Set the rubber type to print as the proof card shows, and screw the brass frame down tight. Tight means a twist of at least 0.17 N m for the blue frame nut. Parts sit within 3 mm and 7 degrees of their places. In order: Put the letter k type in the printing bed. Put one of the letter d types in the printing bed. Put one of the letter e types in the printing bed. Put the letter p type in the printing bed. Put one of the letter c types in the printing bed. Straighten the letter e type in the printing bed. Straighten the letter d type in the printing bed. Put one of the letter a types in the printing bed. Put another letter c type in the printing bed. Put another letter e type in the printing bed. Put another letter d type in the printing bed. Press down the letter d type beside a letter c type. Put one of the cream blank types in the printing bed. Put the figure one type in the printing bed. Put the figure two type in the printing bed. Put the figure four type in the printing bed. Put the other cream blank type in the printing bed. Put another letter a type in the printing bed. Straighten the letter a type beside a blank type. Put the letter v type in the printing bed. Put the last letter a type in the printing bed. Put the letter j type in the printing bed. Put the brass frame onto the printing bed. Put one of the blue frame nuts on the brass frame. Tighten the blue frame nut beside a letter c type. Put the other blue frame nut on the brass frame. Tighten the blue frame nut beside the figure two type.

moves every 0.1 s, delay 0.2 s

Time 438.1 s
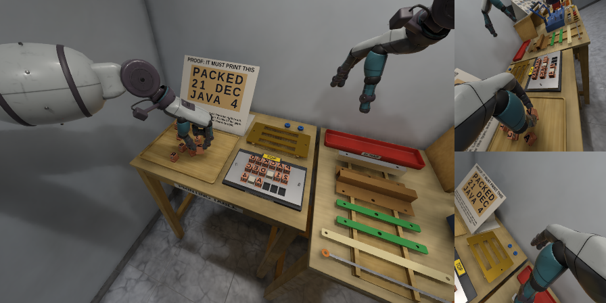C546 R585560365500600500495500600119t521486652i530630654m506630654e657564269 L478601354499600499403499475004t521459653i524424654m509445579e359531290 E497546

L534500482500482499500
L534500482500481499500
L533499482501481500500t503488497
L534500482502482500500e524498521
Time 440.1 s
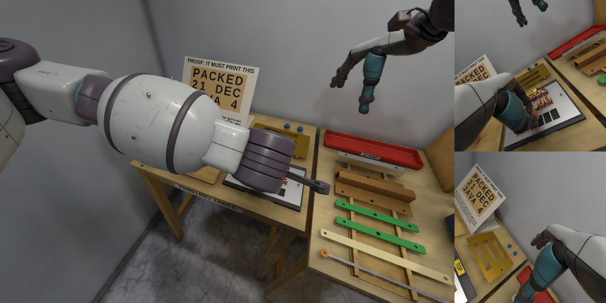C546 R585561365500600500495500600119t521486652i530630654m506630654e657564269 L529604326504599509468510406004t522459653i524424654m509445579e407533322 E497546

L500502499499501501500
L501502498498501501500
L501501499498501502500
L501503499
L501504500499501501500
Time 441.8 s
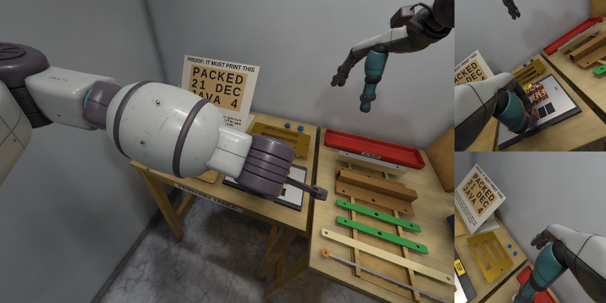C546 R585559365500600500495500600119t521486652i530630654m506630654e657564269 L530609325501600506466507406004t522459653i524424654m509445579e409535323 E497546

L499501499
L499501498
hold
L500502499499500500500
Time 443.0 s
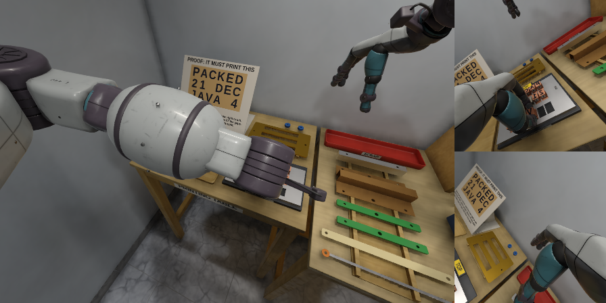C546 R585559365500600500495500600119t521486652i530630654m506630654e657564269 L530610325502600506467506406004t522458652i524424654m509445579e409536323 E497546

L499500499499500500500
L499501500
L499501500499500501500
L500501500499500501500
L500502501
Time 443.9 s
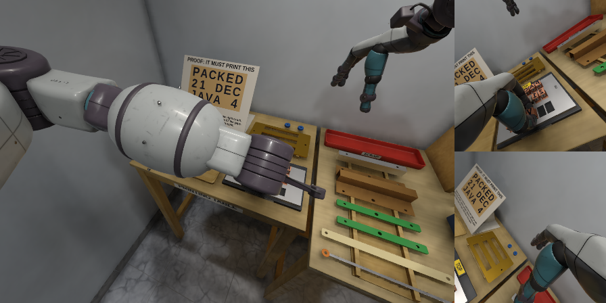C546 R585559365500600500495500600119t521486652i530630654m506630654e656564269 L529611325501600504466504406004t522458652i524424654m509445579e408537323 E497546

hold
Lt500494499i501508498
Lt500499500i500501500
Lt500501500i500499500
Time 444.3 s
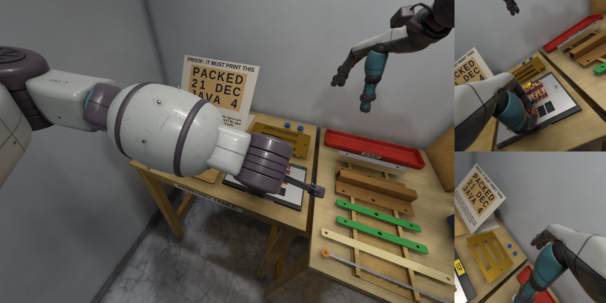C546 R585559365500600500495500600119t521486652i530630654m506630654e656564269 L529611325501600504466504406004t522458652i524424654m509445579e408537322 E497546

hold
L500501500t500501500i500500499
Li500499500
Lt501502500i500498500
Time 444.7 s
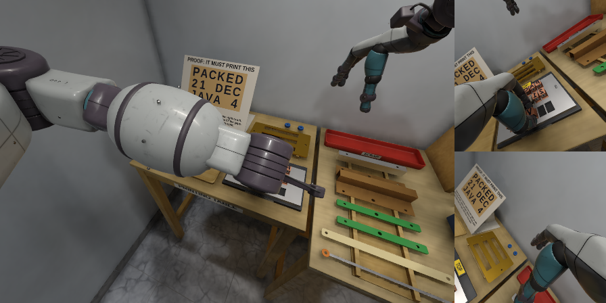C546 R585559365500600500495500600119t521486652i530630654m506630654e656564269 L529611325501600504466504406007t522460653i524422655m509445579e408537322 E497546

hold
Lt500502500m500500501
Lt500502500m500501505
Lt499502500m500502509
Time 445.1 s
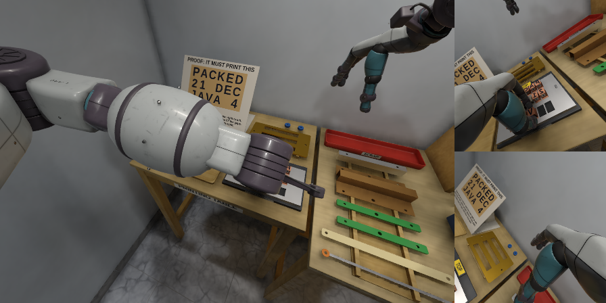C546 R585559365500600500495500600119t521486652i530630654m506630654e657564269 L529611325501600504466504406010t522462653i524420655m509445579e408537322 E497546

Lm500501509
Lt499501500i499500500m500500507
Lt500503500i499498500m499499504
Lm499500503
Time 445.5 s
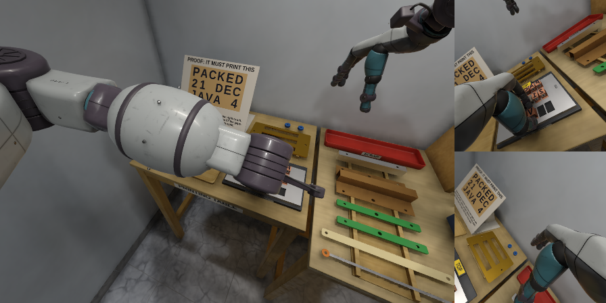C546 R585559365500600500495500600119t521486652i530630654m506630654e656564269 L529611325501600504466504406011t521464653i524419655m509446588e408537322 E497546

Lm500500502
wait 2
L500499499
L500497499
L500495500
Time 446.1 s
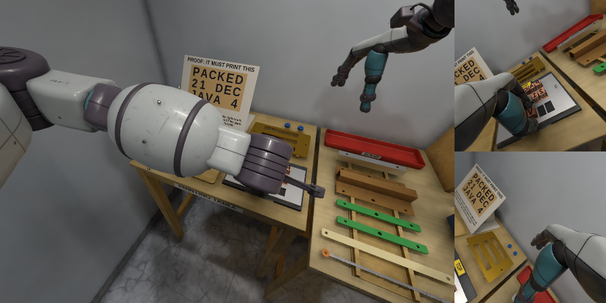C546 R585559365500600500495500600119t521486652i530630654m506630654e656564269 L529611325501600504466504406014t521467653i523417655m509446592e408537322 E497546

L500494501
L500492501499500501500
L500490501
L499486501498501500500e497488498
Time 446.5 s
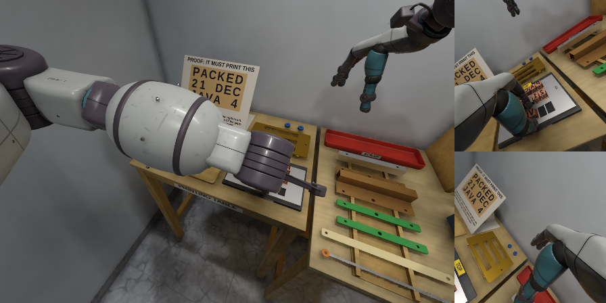C546 R585559365500600500495500600119t521486652i530630654m506630654e657564269 L529609325501600503466503406014t521467653i523417655m509446592e408535322 E497546

L497484502498503500500t500499500i500501500
L494487503498506500500t500498500i500502500
L491493505499509500500t501494499i501506499m500500498
L488497508499512500500t500501500i500499500m500499501
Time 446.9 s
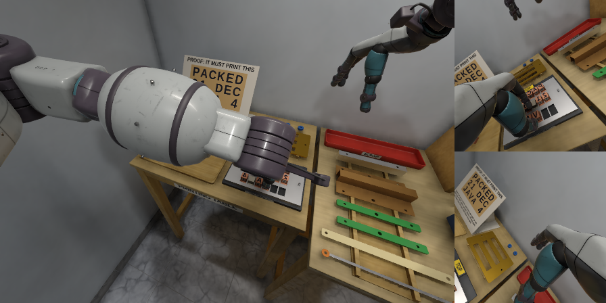C546 R585559365500600500495500600119t521486652i530630654m506630654e656564269 L529604326500600501465501406014t521466653i523418655m509446592e406531322 E497546

L485499510499515500500t500496499i501504499m500499500
L482500512500517500500t499502501i499498501m500500501e465495483
L480500513500519500500t500499500i500502500
L480500513500520500500t501494499i501507499m500500497
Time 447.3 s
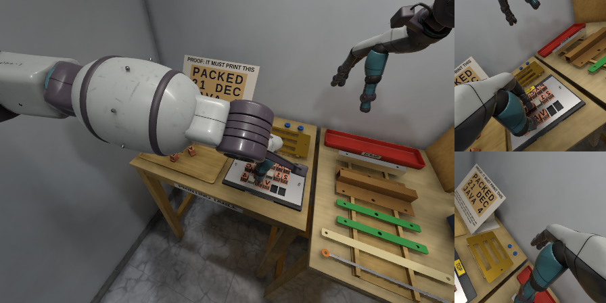C546 R585559365500600500495500600119t521486652i530630654m506630654e656564269 L524602329499600500449500414011t522464652i523420654m509445592e396530317 E497546

L480501513499519499500t500501500i500499500m500500501
L479501513499519499500e474494482
Re500500501 L479500513499520499500
L480499512500520500500
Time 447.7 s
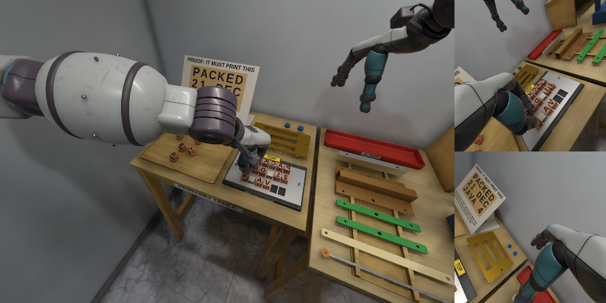C546 R585560365500600500495500600119t521486652i530630654m506630654e657564269 L516602334499600501427500431005t522461652i524424654m509446591e383528310 E497546

L481498512500519500500
L481502511499519500500
L480500513499519500500
L480499512499519500500
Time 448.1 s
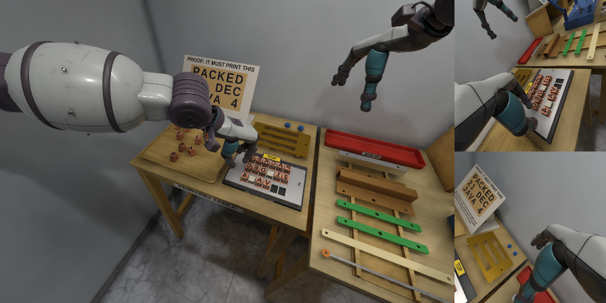C546 R585559365500600500495500600119t521486652i530630654m506630654e657563269 L508602339499600501411500455012t521464653i523420655m509446593e374524304 E497546

L480499512499519500500
L480501511499520500500
L480501512499520500500
L480502512500519500500e500514500
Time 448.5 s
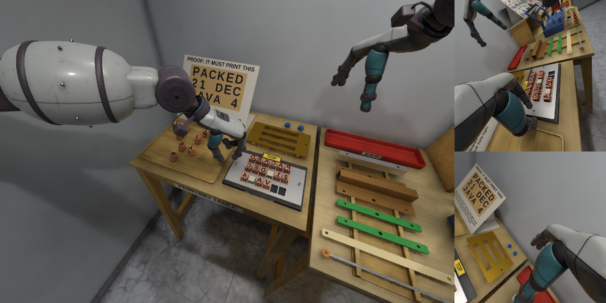C546 R585559365500600500495500600119t521486652i530630654m506630654e657563269 L499601344500600501402500482012t521465653i523420655m509446593e370528300 E497546

L480501512500519500500
L481500512500520501500
L481501512499520501500
L481501513499519501500e508506507
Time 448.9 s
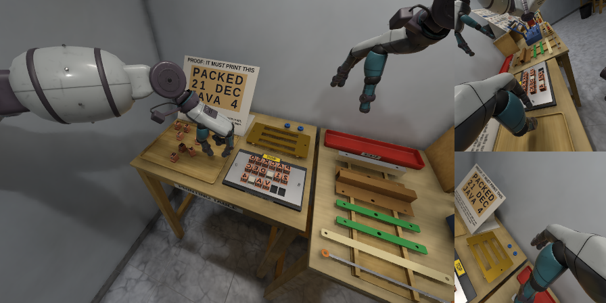C546 R585560365500600500495500600119t521486652i530630654m506630654e657564268 L491602349501600501401501510012t521465653i523420655m509446593e368535299 E497546

L480501512500519501500
L481500511500520501500
L481500511500520502500
L481500512499519502500
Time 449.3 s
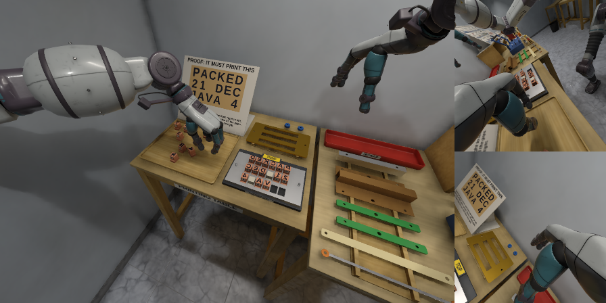C546 R585560365500600500495500600119t521486652i530630654m506630654e657564268 L482602354501600501408501538012t521465653i523420655m509446593e370539301 E497546

L481499513500519502500e513498511
L482501512500518502500
L484503511500517502500
L487506509500514501500
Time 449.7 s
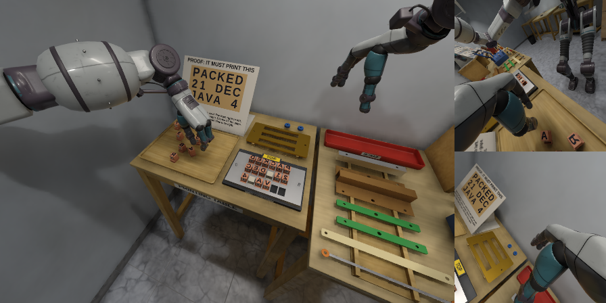C546 R585559365500600500495500600119t521486652i530630654m506630654e657563269 L474602359501600501422501563012t521465653i523420655m509446593e375540305 E497546

L490510507500511501500
L492511505500507502500e508501505
L495509503500504502500
L498506501500502501500
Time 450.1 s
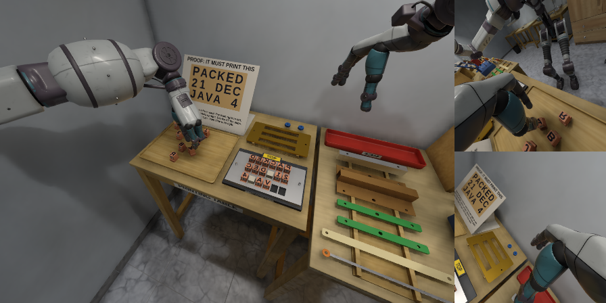C546 R585559365500600500495500600119t521486652i530630654m506630654e657563269 L468604363501600500437501578012t521465653i523420655m509446593e378541307 E497546

L500506500
hold
hold
hold
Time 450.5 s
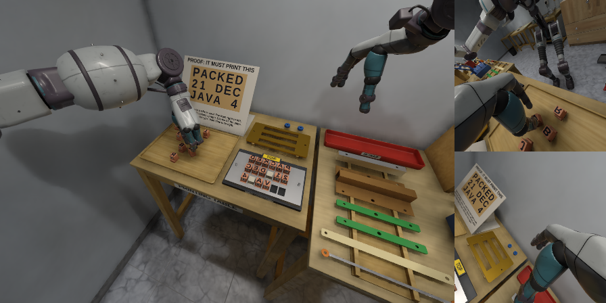C546 R585560365500600500495500600119t521486652i530630654m506630654e657564269 L467608364500600500440500580012t521465653i523420655m509446593e380543308 E497546

L499501501
L499503502
L499505502
L500506501
L500507500
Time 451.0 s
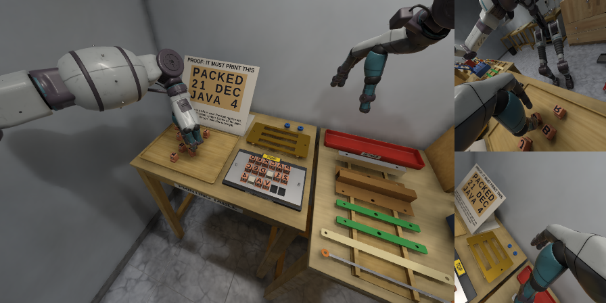C546 R585560365500600500495500600119t521486652i530630654m506630654e657564269 L467608364500600500440500580012t521465653i523420655m509446593e380543309 E497546

L500508500
L500508500
L500507499
L500506500
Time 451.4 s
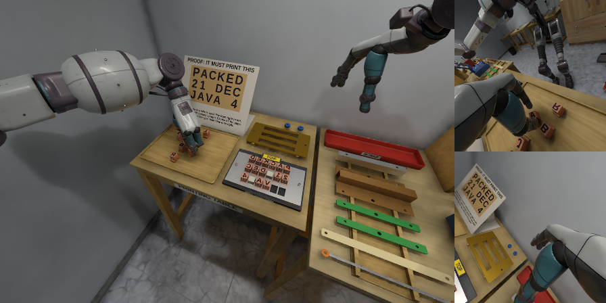C546 R585560365500600500495500600119t521486652i530630654m506630654e657564269 L467611364500600500440500580012t521465653i523420655m509446593e380545309 E497546

L500504500e501498501
L500503500
hold
hold
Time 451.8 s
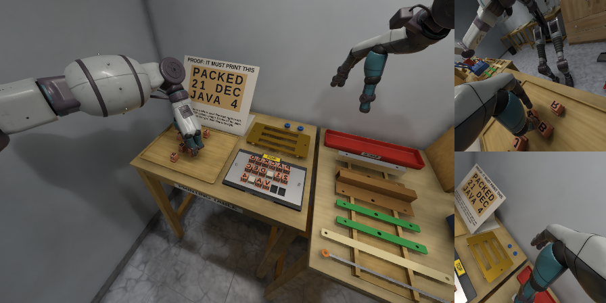C546 R585560365500600500495500600119t521486652i530630654m506630654e657563269 L467614364500600500440500580012t521465653i523420655m509446593e381546309 E497546

Li500501500
Lt500496500i500504500
hold
Li501505500
Lt500497500i501505500
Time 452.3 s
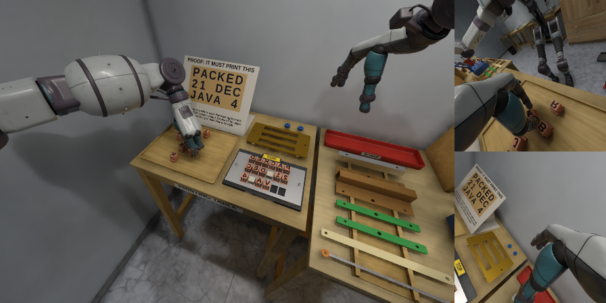C546 R585560365500600500495500600119t521486652i530630654m506630654e657564269 L467614364500600500440500580010t521464653i523421655m509446593e381546309 E497546

Lt500499500i500502500m500500499
Lt501494498i501506498m500500497
L500501500t501488497i502511496m500501496
Lt501487496i502512496m500501496
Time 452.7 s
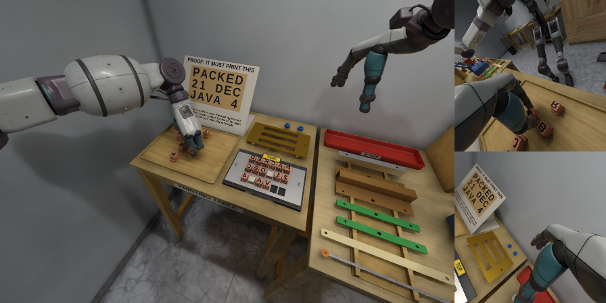C546 R585560365500600500495500600119t521486652i530630654m506630654e657564269 L467614364500600500440500580007t521462653i524424655m509446593e381546309 E497546

Lt501486496i502512496m500500496
Lm500500496
Lm500500496
Lt502487497m500500496
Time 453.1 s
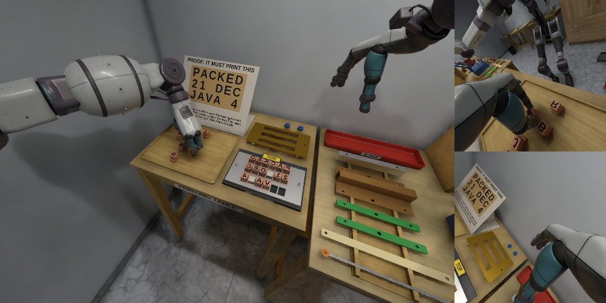C546 R585560365500600500495500600119t521486652i530630654m506630654e657564269 L467614364500600500440500580004t521460653i524425654m509446588e381546309 E497546

hold
L500498500m500500496
L500495500
L500491500
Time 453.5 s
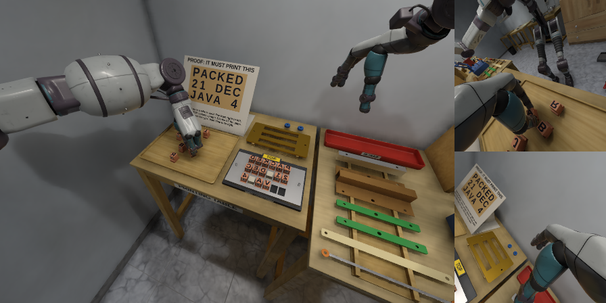C546 R585560365500600500495500600119t521486652i530630654m506630654e657564269 L467614364500600500440500580004t521460653i524425655m509446583e381546309 E497546

L500488500m500499498
L500485500
L500484500
L501483499500499500500e499490500
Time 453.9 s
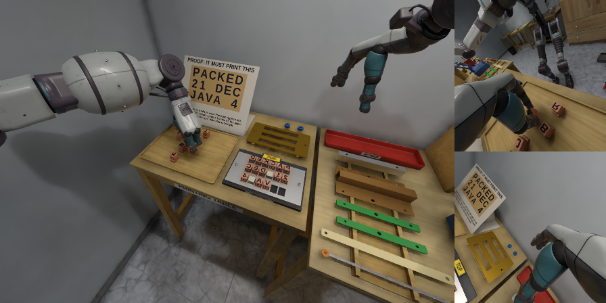C546 R585560365500600500495500600119t521486652i530630654m506630654e657564269 L467611364500600500440500580004t521460653i524425655m509446580e380544308 E497546

L503484498500497500500
L506485496500495500500
L509488495500492500500
L513492493500489500500
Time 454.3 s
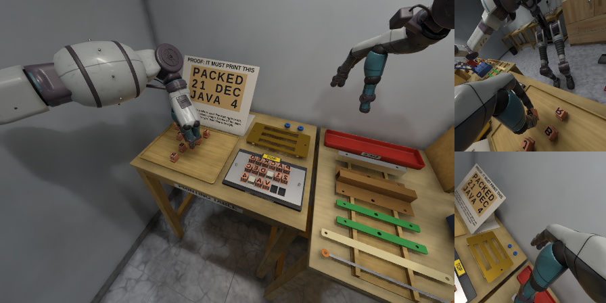C546 R585560365500600500495500600119t521486652i530630654m506630654e657564269 L467604364500600500438500579005t521460653i524425655m509445579e380541308 E497546

L516496491500486500500e491497494
L517498489500483499500
L518499488500482499500
L519500488500482499500e490497492
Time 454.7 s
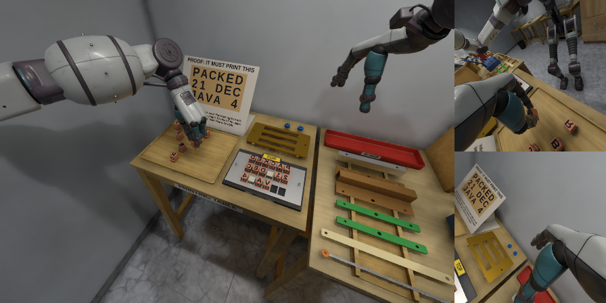C546 R585559365500600500495500600119t521486652i530630654m506630654e657563269 L473600361499600501427499568005t521460653i524425655m509445579e377539306 E497546

L520501488500482499500
L520500487500481499500
L520501487500481499500e490495492
L520500488500482499500
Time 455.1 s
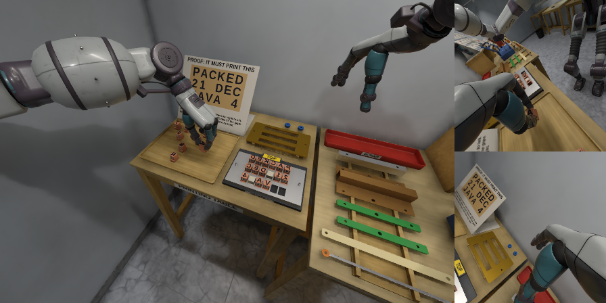C546 R585559365500600500495500600119t521486652i530630654m506630654e657563269 L481600356499600500412499547005t521460653i524425655m509445579e373538304 E497546

L520500488500482499500
L520501488501481499500
L519501488501481499500t503487496m500499500e496486496
L519500487501482499500
